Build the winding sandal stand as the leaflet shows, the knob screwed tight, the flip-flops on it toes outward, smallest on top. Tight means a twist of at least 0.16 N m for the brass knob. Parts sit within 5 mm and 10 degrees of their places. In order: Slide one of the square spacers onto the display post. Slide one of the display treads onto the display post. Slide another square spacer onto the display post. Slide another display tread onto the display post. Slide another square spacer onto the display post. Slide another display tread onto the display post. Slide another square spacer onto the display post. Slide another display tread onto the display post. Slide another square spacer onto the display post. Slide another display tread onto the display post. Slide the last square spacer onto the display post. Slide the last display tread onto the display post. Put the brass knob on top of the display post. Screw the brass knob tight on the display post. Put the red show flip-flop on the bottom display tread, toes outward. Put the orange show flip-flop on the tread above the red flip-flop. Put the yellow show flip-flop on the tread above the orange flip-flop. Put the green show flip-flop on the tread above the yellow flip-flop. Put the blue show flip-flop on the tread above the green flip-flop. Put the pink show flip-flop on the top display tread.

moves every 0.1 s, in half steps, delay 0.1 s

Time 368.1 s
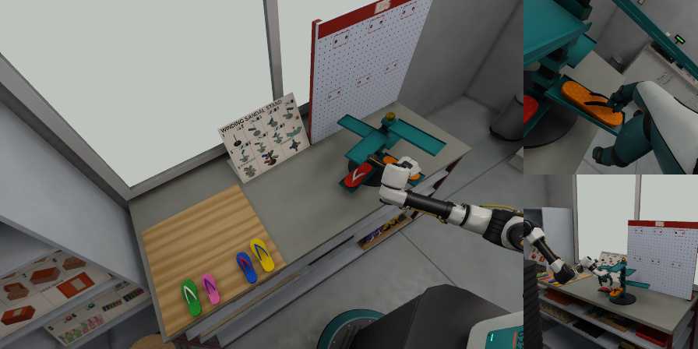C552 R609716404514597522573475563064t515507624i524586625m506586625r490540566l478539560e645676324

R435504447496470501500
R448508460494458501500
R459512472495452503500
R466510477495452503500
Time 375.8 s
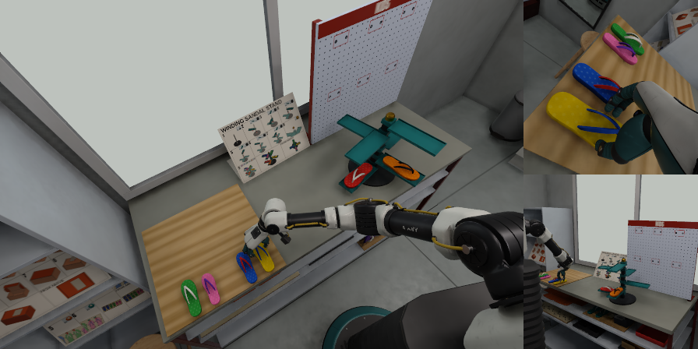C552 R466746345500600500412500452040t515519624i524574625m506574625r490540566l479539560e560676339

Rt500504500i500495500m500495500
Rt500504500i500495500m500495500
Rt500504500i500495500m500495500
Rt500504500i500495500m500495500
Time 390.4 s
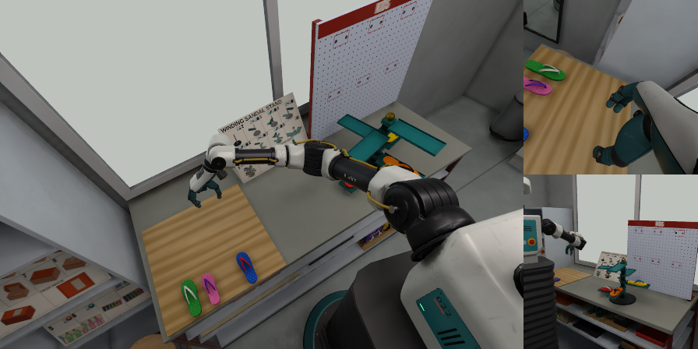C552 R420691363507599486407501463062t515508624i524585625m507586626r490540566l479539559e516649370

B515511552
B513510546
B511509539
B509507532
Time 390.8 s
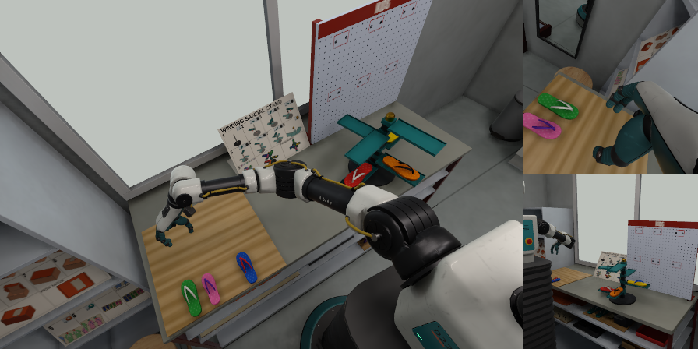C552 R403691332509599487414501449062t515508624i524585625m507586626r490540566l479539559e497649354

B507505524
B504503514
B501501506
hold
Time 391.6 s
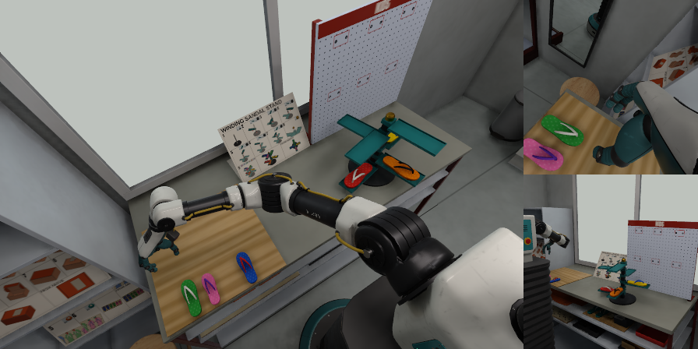C552 R397691319509599487417500444062t515508624i524585625m507586626r490540566l479539559e492649349

R504538483505502503500
R507564476505504505500
R508582472507506505500
R507596468510508506500
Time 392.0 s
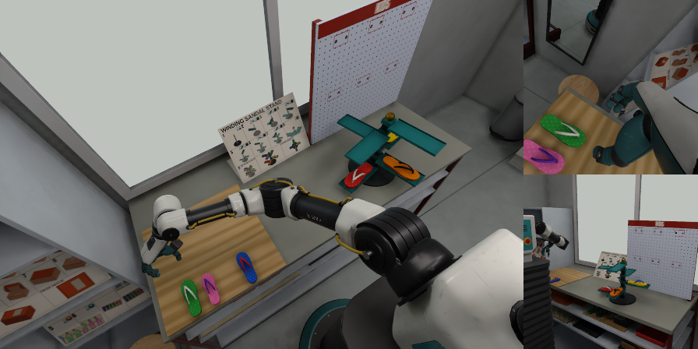C552 R398699316507599490416500446062t515508624i524585625m507586626r490540566l479539559e493654346

R506598464510508508500
R506594464510506506500
R505584468510506506500
R503562477507504505500
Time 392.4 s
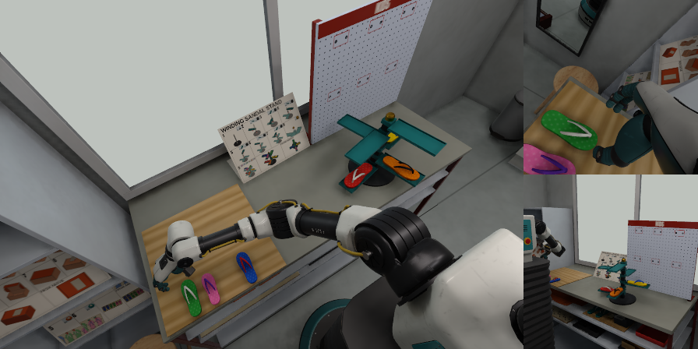C552 R398720309503600496413500450062t515508624i524585625m507586626r490540566l479539559e497668335

R503544485505502503500
R502520491503502503500
hold
hold
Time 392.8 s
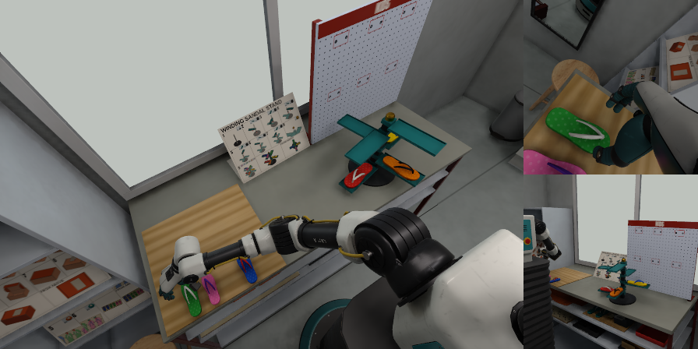C552 R398731306500600500412500452062t515508624i524585625m507586626r490540566l479539559e498674328

R502496500
hold
R502500500t500506500i500495500m500495500
R500516500
R498534500502498500500i500495500m500495500
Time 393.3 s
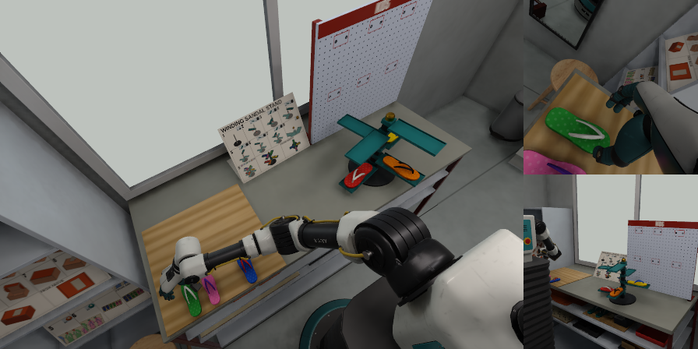C552 R398731306500600500412500452060t515509624i524584625m507585626r490540566l479539559e498674328

R498548500t500504500i500495500m500495500
R498550502t500504500
R502546500500500500500t500504500m500498499
R504532499t500502500m500499500
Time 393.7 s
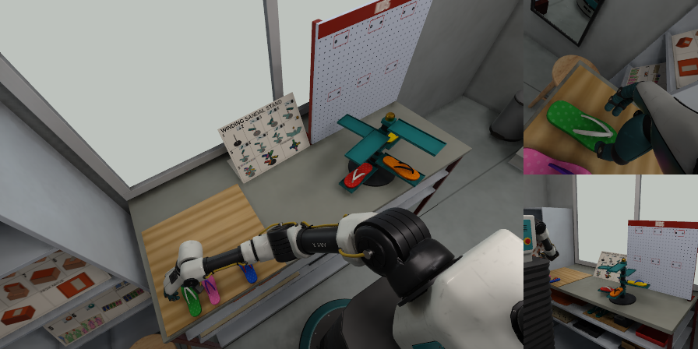C552 R398742307501600500413501451046t515516624i524577625m506577626r490540566l479539559e495675321

R504516499t500504500i499497500m500497500
Rt500499500i500499500m499500500
Rt500499500m499500500
R504496499i500501500m500501500
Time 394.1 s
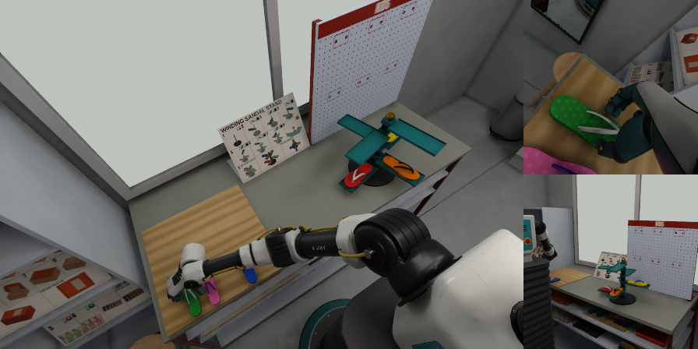C552 R398746307500600500413500451043t515518624i524575625m506576625r490540566l479539559e495675319

Rt500504500i500495500m501495500
hold
Rt500505500i500495500m500495500
Rt500504500i500495500m500495500
Rt500504500i500495500m500495500
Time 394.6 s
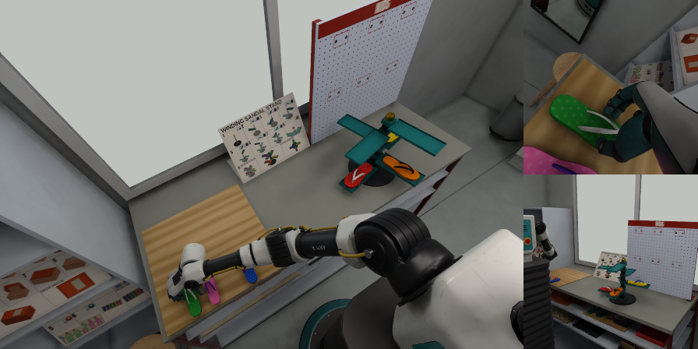C552 R398746307500600500413500451034t515522624i524570625m506571625r490540566l479539559e495675319

Rt500504500i500495500m500495500
Rt500504500i500495500m500495500
Rt500504500i500495500m500495500
Rt500504500i500495500m500495500
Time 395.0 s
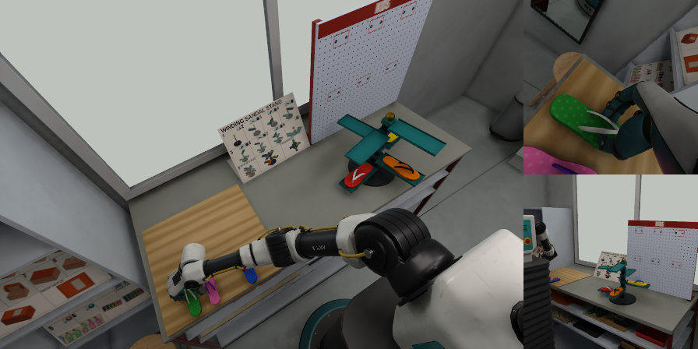C552 R398746307500600500413501451023t515526624i524564626m506565625r490540566l479539559e495675319

Rt500499500i500499500m500495500
Rt500499500m500495500
Rm500495500
Rm500494500
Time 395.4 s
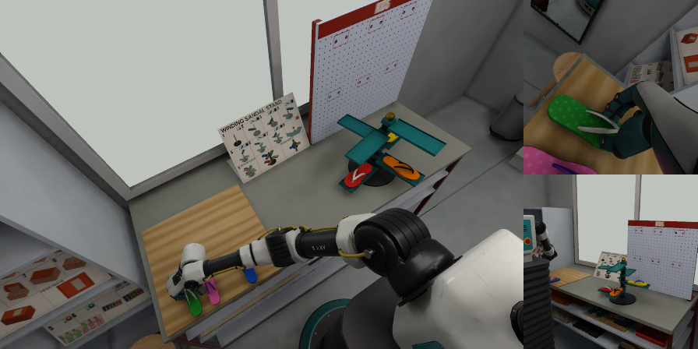C552 R398746307500600500413501451019t515526624i524562626m507559626r490540566l479539559e495675319

Rm500494500
Rt500505499i500497499m500498499
R502492500t501511498i499495499m499498498r500500498l500500498
R500470500498494498500t501509498i499496499m499499498r500500497
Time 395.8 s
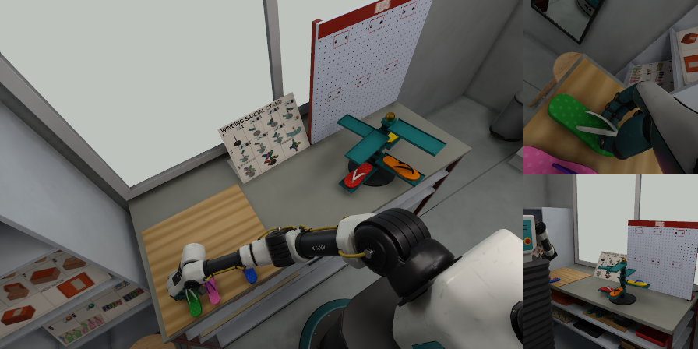C552 R398746307500600500413501451017t515526624i524562625m507554626r490540566l479539559e495675319

R500444502496490499500r500500497l501500497
R505418503493484497500t500507498i500496498m500497498r500500497
R514400507493480497500t500508498i500495498m500496498r500500497l501501498
R532390515495476497500t500509498i499494498r500500497l501501498
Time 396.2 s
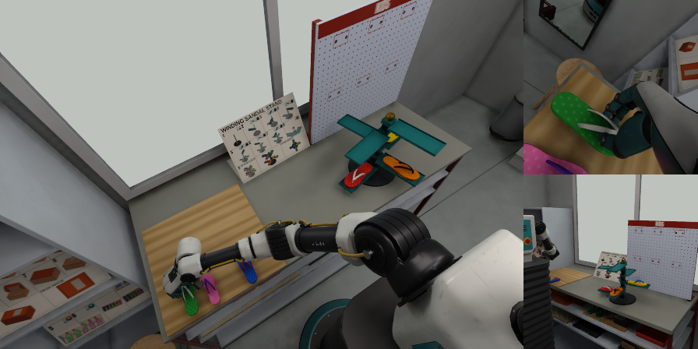C552 R398736307502600498416500446013t515530624i523561625m506555625r490540562l479539556e495673325

R552390521498474498500t500511498m500495498r500500497l500500498
R563392523500474498500t501512497l500500498
R560398519500476498500i499494499r500501497l500500498
R544420513498482498500t501512497i499492498m499494498l500501498
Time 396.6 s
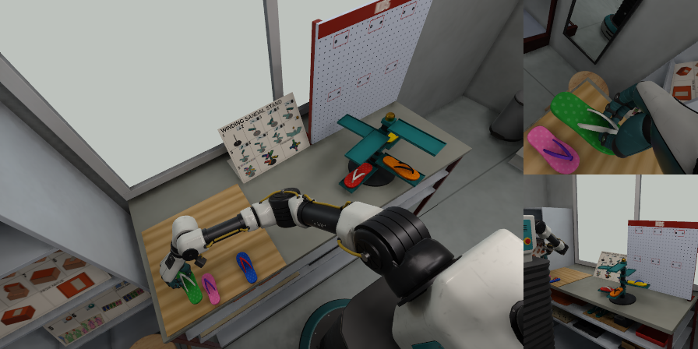C552 R408711312503600497429500430012t515531624i523560625m506555625r490540559l479540553e501654353

R530444506498486498500t500512497
R515472501
R504488499r499501499l500501499
hold
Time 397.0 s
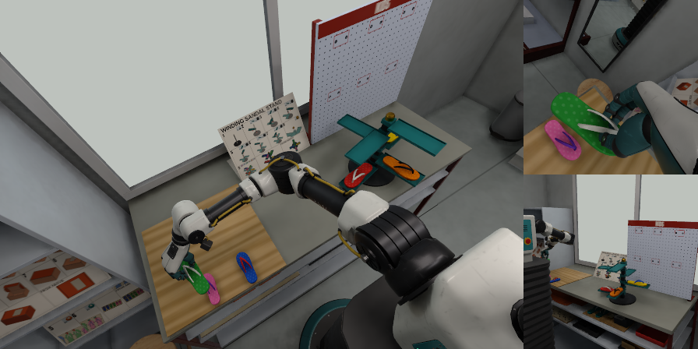C552 R413702313503600496435499424012t514530624i523560625m506554625r490541557l479541552e501641360

hold
Rt501513496r500502499
B498498496
B493495488
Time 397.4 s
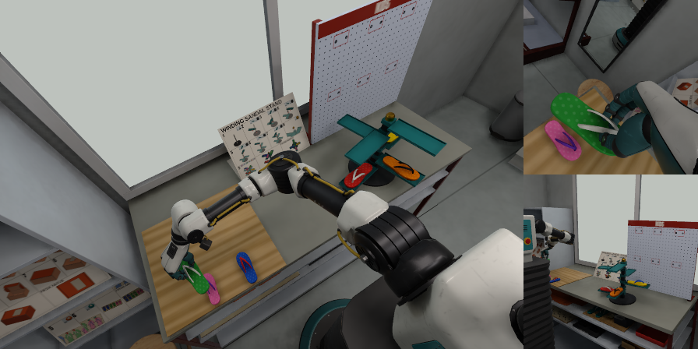C552 R413702314504600496435499424011t514530624i523560625m506554625r490543556l478542551e501642361

B488493479
B484490471
B480487463
B475484455
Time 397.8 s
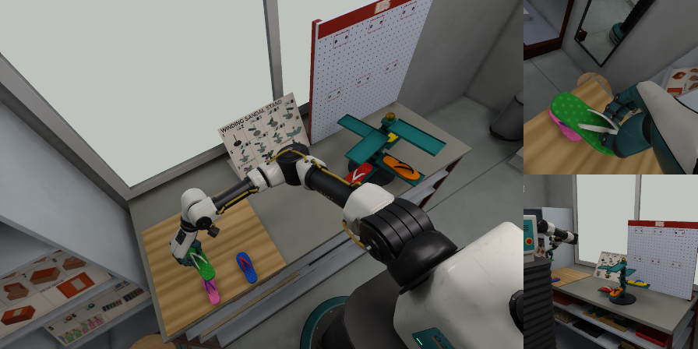C552 R419702327504600496430500428011t514530624i523560625m506554625r490543556l478542551e509641369

B471482449
B468481443
B466479439
B465478436
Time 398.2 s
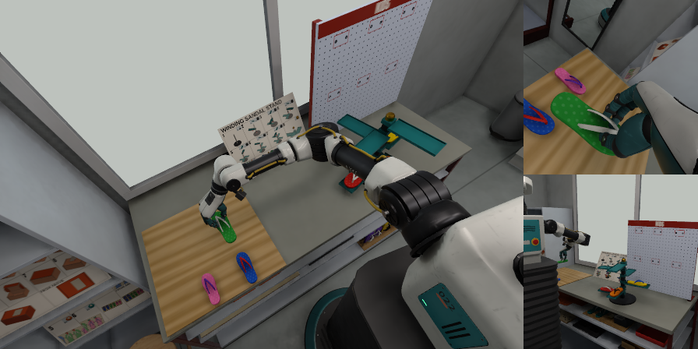C552 R438702362503600495420500440011t514530624i523560625m506554625r490543556l478542551e534641389

B463478434
B462478433
B462478433
B463478434
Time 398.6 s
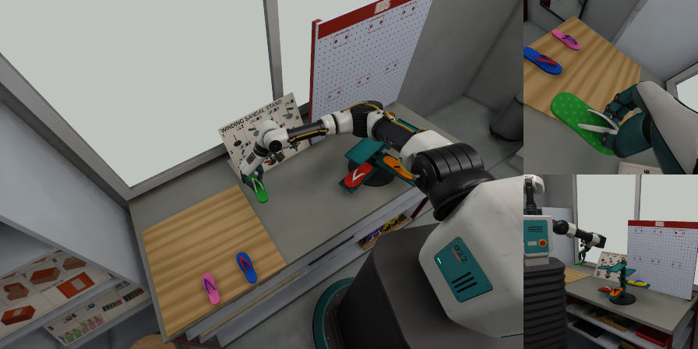C552 R472702402502600495410499457011t514530624i523560625m506554625r490543556l478542551e571641409

B465479437
B466479439
B469481444
B473483450
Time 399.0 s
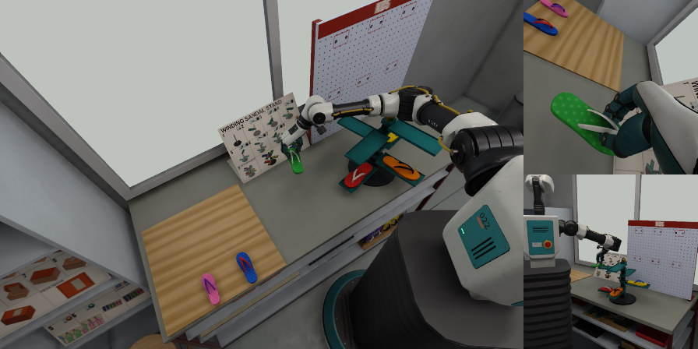C552 R512702433501600495403499475011t514530624i523560625m506554625r490543556l478542551e610641421

B476485457
B480487464
B484490471
B489493479
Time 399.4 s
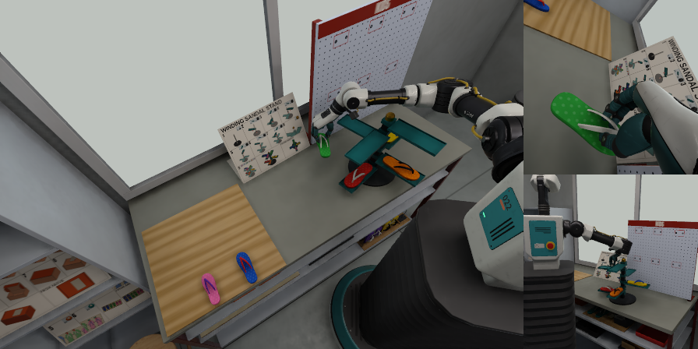C552 R546702451500600495401499490011t514530624i523560625m506554625r490543556l478542551e643641425

B494496488
Rt500513497i499491497m500496499
hold
hold
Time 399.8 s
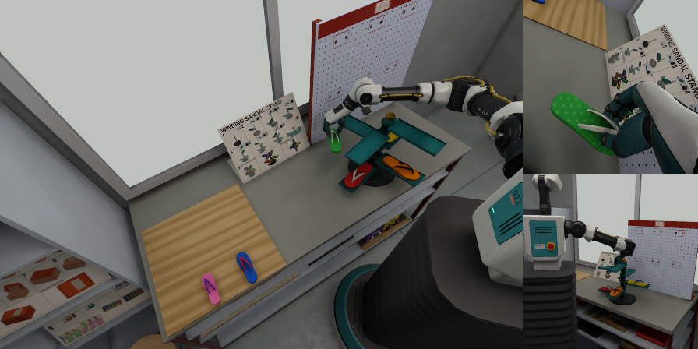C552 R553702454500600495400499493011t514530624i523559625m506554625r490543556l478542551e647642425

hold
hold
hold
hold
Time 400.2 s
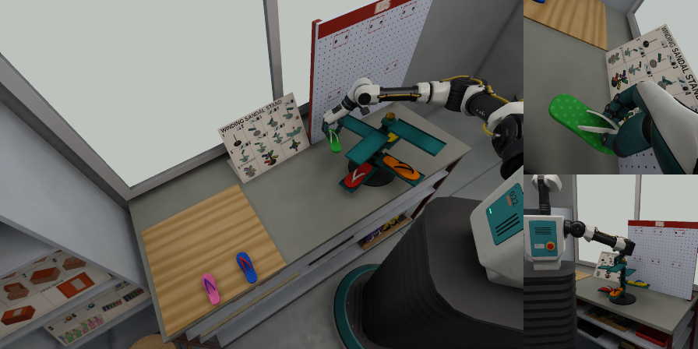C552 R552702455500600495400500493011t513530624i524559625m506554625r490543556l478542551e647642425

hold
R483484498502500498500
R467466499503500495500t502513496
R451440501505500493500
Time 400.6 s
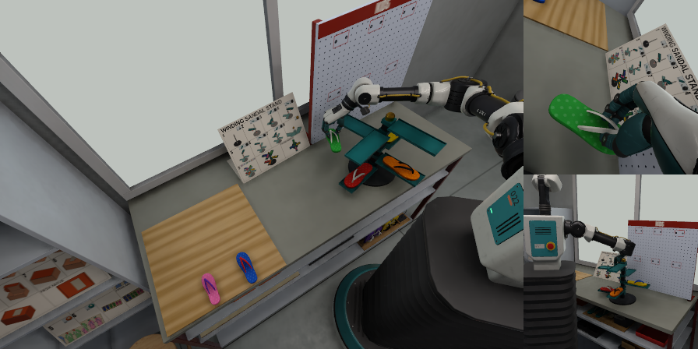C552 R551701455500600495400500493011t513530624i524559625m506554625r490543556l478542551e646643425

R448416504506496490500
R470396511505486493500
R505386521503476495500
R545392529502470498500
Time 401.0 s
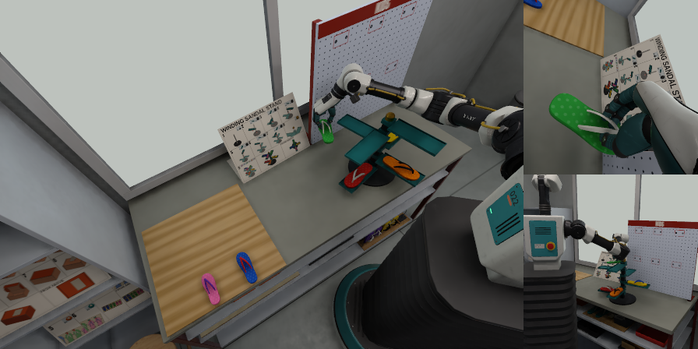C552 R542682457506600499401506486011t513530624i524559625m506554625r490543556l478542551e630647425

R574410530498466500500
R592454528497464503500
R598496525495462505500t503513497m500495498
R593536522495462505500
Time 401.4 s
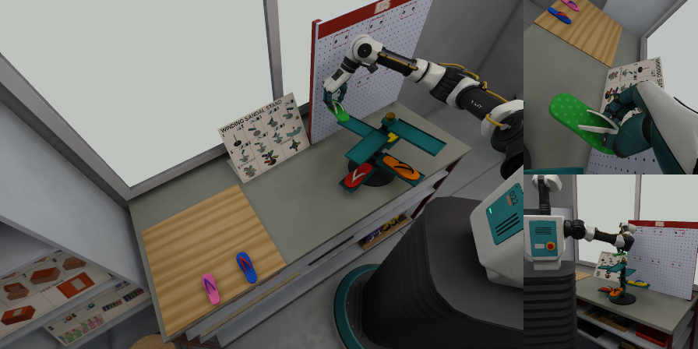C552 R555668463506600499407506465011t513530624i524559625m506554625r490543556l478542551e638632430

R584564518495464505500
R575582514495466503500
R564584510494470501500
R546576502496480501500
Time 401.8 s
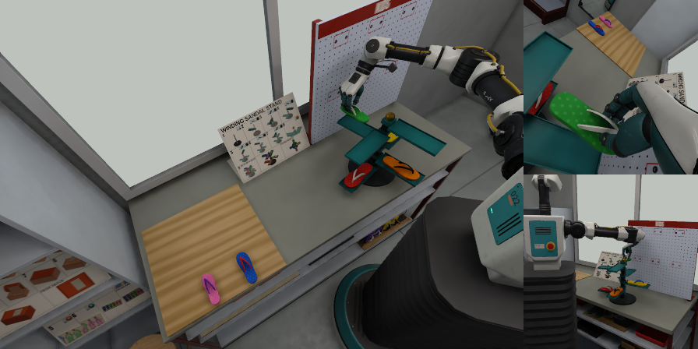C552 R573680468503600497419501441011t514530624i524559625m506554625r490543556l478542551e645623430

R526562496498488500500
R515548495
R505534495
R503516495
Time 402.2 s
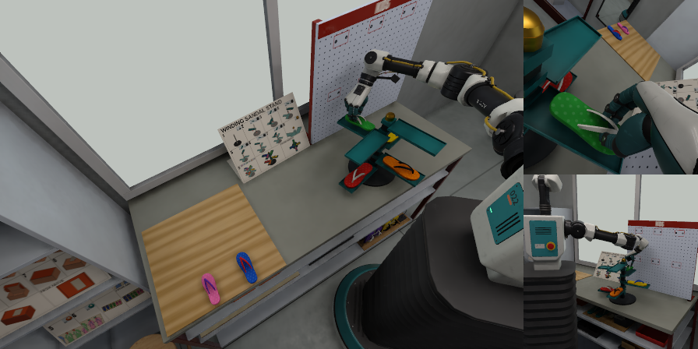C552 R580695469502600495426498433011t514530624i524559625m506554625r490543556l478542551e642635428

hold
hold
hold
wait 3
R501496494
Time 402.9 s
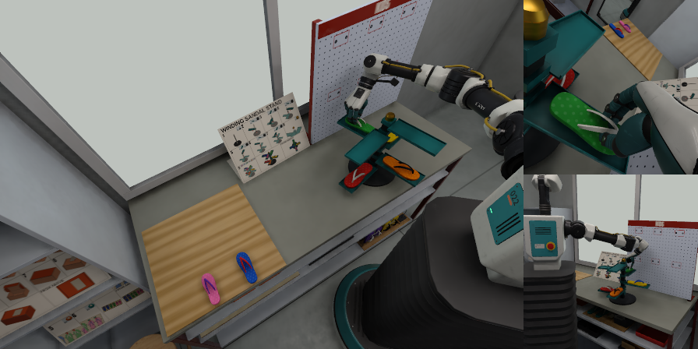C552 R580697469503600495426499433011t514530624i524559625m506554625r490543556l478542551e642635428

hold
hold
hold
R501498496500498502500
R501498496500494502500
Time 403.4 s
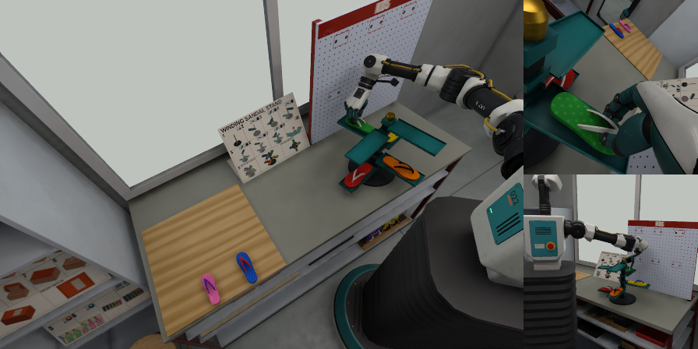C552 R580697469502600495426499433011t514530624i524559625m506554625r490543556l478542551e643635428

R503502495500494502500
R503504497501496504500
R503508497500498502500
R501510496
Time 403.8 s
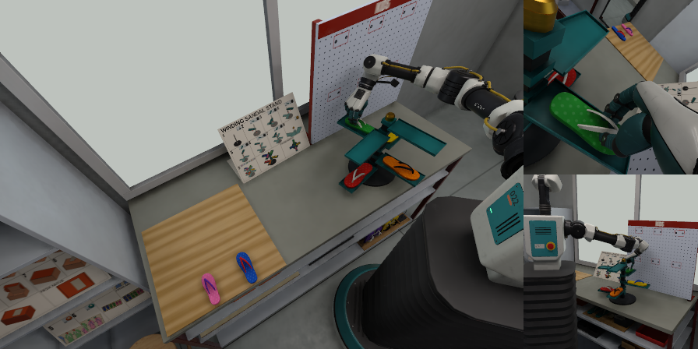C552 R581698469500600495428497430011t514530624i524559625m506554625r490543556l478542551e642636428

hold
hold
Rt503513496i498491496m499496498
hold
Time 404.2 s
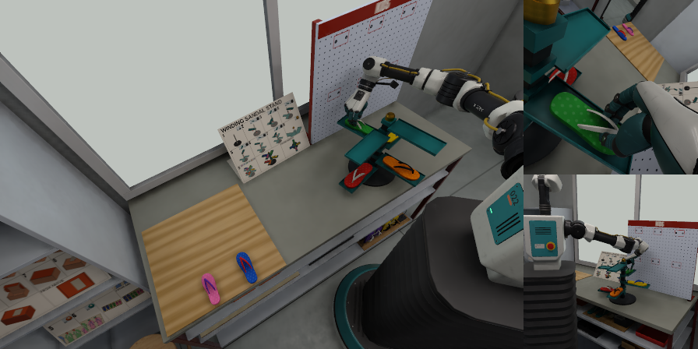C552 R580700469501600495429497430011t514530624i524559625m506554625r490543556l478542551e641638428

Rt502510498i499493498m500497499
Rt501503500i500498500m500499500
Rt500499500i501501500m500501500
Rt500497500i500503500m500503500
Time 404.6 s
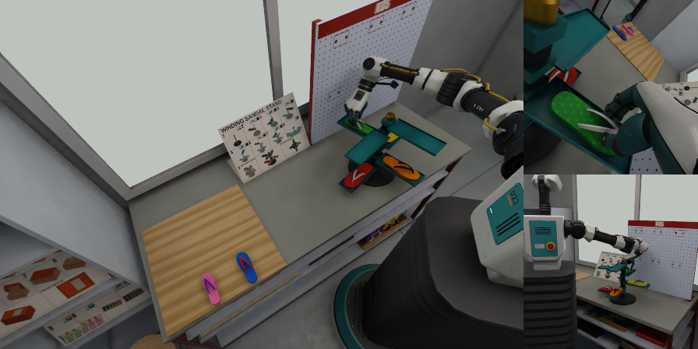C552 R580700469501600495429497430012t515530624i524560625m506554625r490543556l478542551e641638428

Rt500495500i500505500m500505500
Rt500483500i501517500m500524500r500498504l500498504
Rt500472499i500523500m500532499l500499503
Rt500480500i500518500m500524500r500498507l501498506
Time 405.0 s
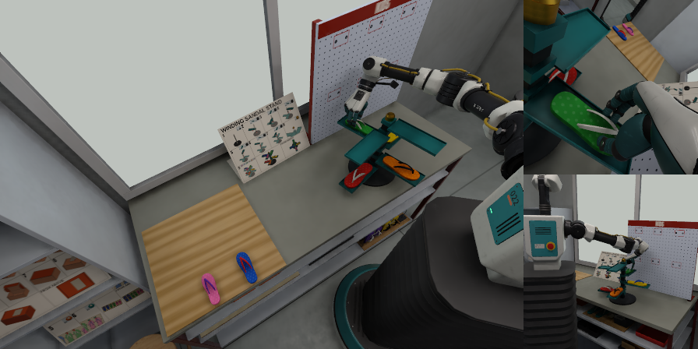C552 R580700469501600495429497430037t515519625i524572626m506570626r490542558l478540553e641638428

Rt500493500i499508500m500509500r500500504
Rt500504500r500500502l500500503
Rr500500502l500500502
hold
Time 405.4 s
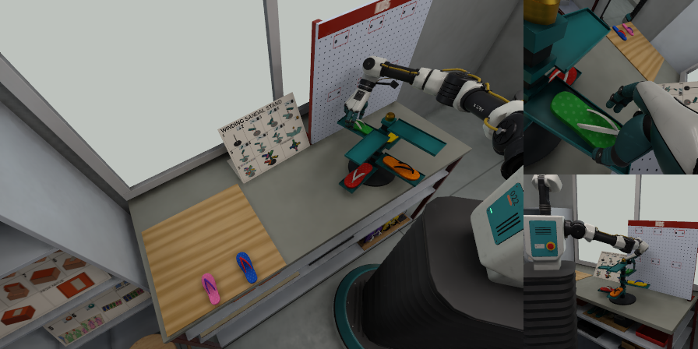C552 R580700469501600495429497430063t515507624i523585626m506585625r490541563l478539558e641638428

Rr500500502
Rr500500502l500500501
hold
Rr500499501
hold
R501494496
R501476496
R499454494
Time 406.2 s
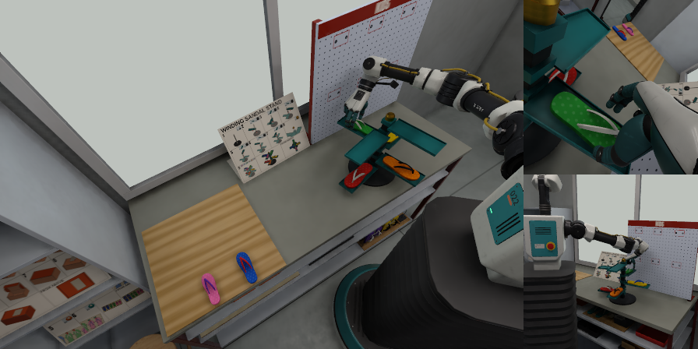C552 R580699469501600495429497430061t515509624i523585626m506585625r490540566l478539559e641638428

R483438489501504496500
R463436482502508491500
R432458470505516485500
R405482460505522478500
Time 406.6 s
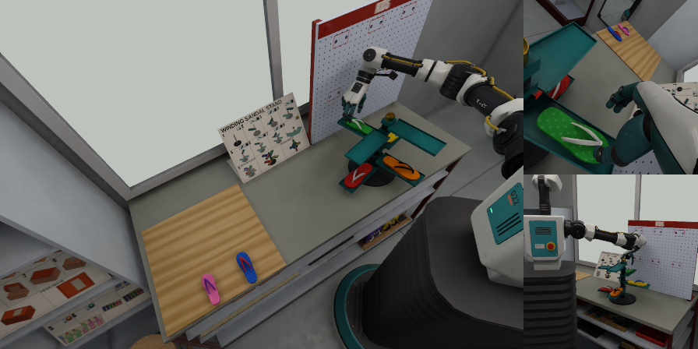C552 R575688467505600497426501433061t515509624i523585626m506585625r490540566l478539559e642632429

R390494457505524476500
R388496459505524476500
R390500457505528474500
R395502452506534474500
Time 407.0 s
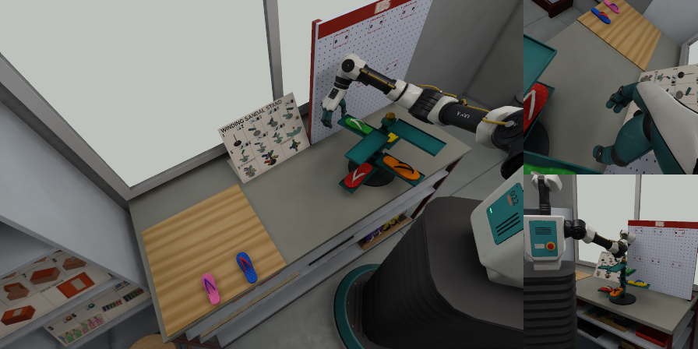C552 R553687459521598497416517448061t515509624i523585626m506585625r490540566l478539559e622649423

R398506447507542476500
R406514445507546476500
R423522448509550477500
R444528451510550481500
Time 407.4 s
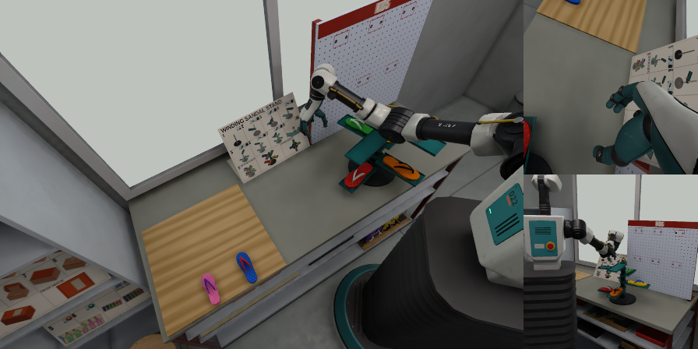C552 R530690447539592490409537482061t515509624i523585626m506585625r490540566l478539559e590656407

R464532459511548485500
R475532463511548485500
R483534463510548488500
R487538462508548490500
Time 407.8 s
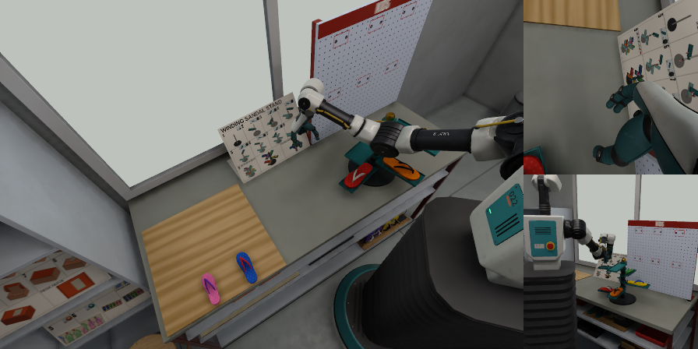C552 R524696440543589483412545513061t515509624i523585626m506585625r490540566l478539559e586660400

R490538463508548490500
R492536463508548492500
R498536466509550494500
R503538469509550496500
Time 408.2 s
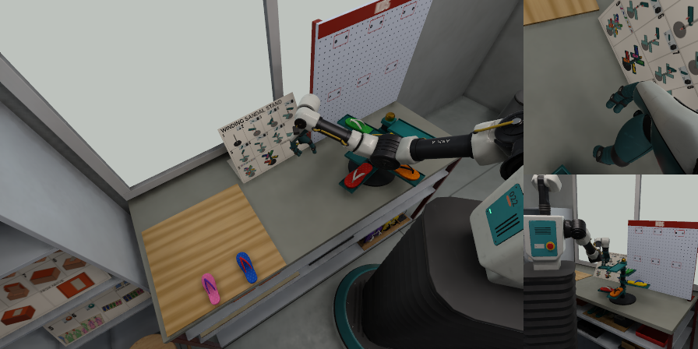C552 R522705431540587471428549550061t515509624i523585626m506585625r490540566l478539559e585668390

R505538468512550497500
R508536470514548497500
R510534471514548499500
R513532475515550501500
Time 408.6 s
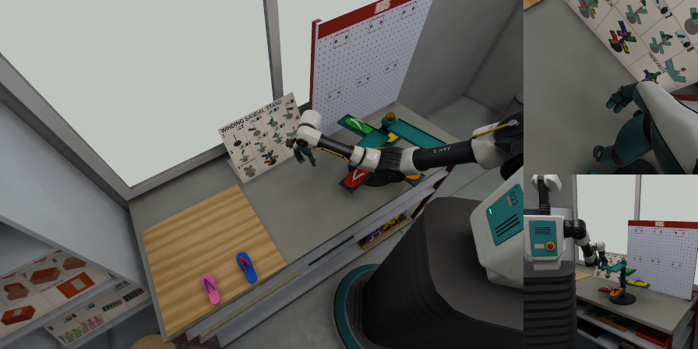C552 R522714425529590466453544576061t515509624i523585626m506585625r490540566l478539559e588675382

R518530478515550501500
R521528483517552502500
R522524487517554504500
R523522491517554504500
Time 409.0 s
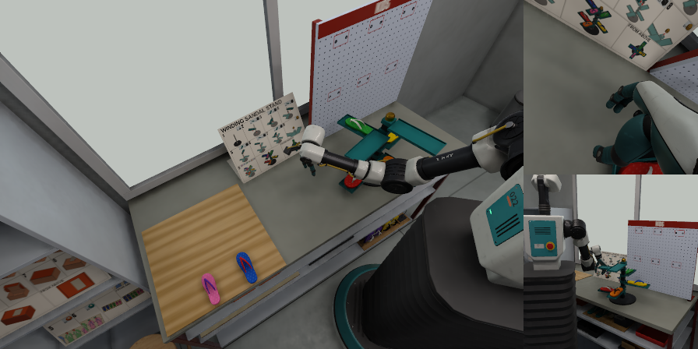C552 R526721422514594469486533593061t515509624i523585626m506585625r490540566l478539559e592681375

R521520495518554506500
R522520499518556506500
R525516501520556506500
R525514503520554506500
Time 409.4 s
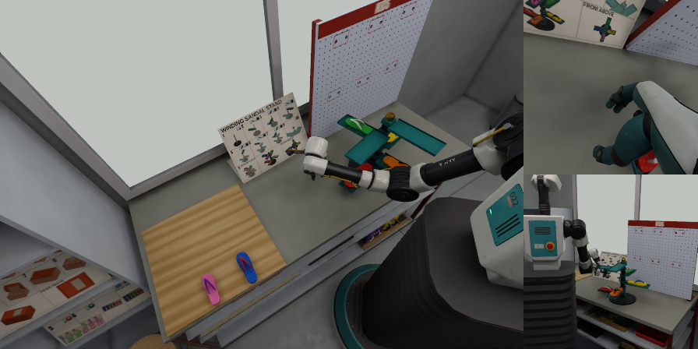C552 R529725422501597477519522596061t515509624i523585626m506585625r490540566l478539559e595684371

R523512503521554503500
R522512505523554503500
R520510508523550501500
R520508506520544500500
